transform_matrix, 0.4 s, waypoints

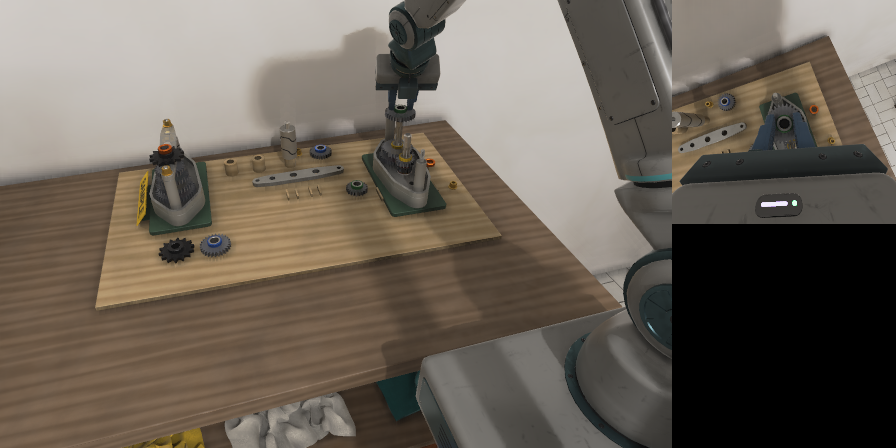R 698 41 174, 48 -14 -87, -29 -96 0, 25. Base. Camera -132 403 613, 74 -20 -64, -27 -96 -1
matrix: 0.829 -0.288 0.479 0.698 -0.249 -0.958 -0.144 0.041 0.500 0.000 -0.866 0.174; gripper: 0.025
base: 0.000 0.000 0.000

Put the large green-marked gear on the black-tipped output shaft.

matrix: 0.829 -0.288 0.479 0.696 -0.249 -0.958 -0.145 0.041 0.501 0.000 -0.866 0.140; gripper: 0.000
